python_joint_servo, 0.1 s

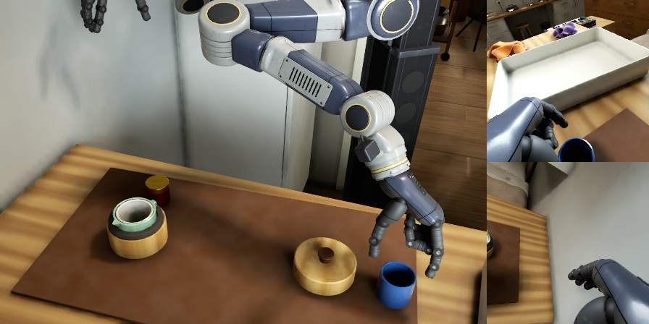R joints 4 77 -37 83 43 -101 24, 555 10 310, 2 7 -100, 90 44 5, 96, tips 15 -12 123, 21 106 124, 4 106 125, -13 107 122, -28 104 102. L joints -1 83 108 119 -62 -37 17, 195 577 92, 27 29 -92, 74 -67 1, 49, tips 15 -3 124, 15 -90 126, 6 -44 75, -10 -40 66, -22 -39 60. Torso joints 585. Camera 583 1025 676, -22 -78 -59, -96 27 0
right.servo_j([0.074, 1.342, -0.644, 1.444, 0.742, -1.764, 0.417])
right.gripper.move(0.096)
right.move_thumb(0.015, -0.012, 0.123)
right.move_index(0.021, 0.106, 0.124)
right.move_middle(0.004, 0.106, 0.125)
right.move_ring(-0.013, 0.107, 0.122)
right.move_little(-0.028, 0.104, 0.102)
left.servo_j([-0.011, 1.452, 1.880, 2.079, -1.083, -0.647, 0.300])
left.gripper.move(0.049)
left.move_thumb(0.015, -0.003, 0.124)
left.move_index(0.015, -0.090, 0.126)
left.move_middle(0.006, -0.044, 0.075)
left.move_ring(-0.010, -0.040, 0.066)
left.move_little(-0.022, -0.039, 0.060)
torso.move(0.585)

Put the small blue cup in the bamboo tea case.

left.servo_j([-0.012, 1.443, 1.888, 2.075, -1.073, -0.643, 0.302])
left.move_middle(0.006, -0.043, 0.074)
left.move_little(-0.021, -0.039, 0.059)
